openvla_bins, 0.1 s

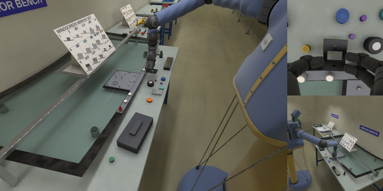R 61 -206 1264, -1 78 63, -33 59 -74, 45, tips 0 -36 159, 15 31 160, -15 31 160. Base. Camera 701, 0 -78 -63

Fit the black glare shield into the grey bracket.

111 129 121 128 128 127 51 128 128 128 128 128 128 128 128 128 128 128 128
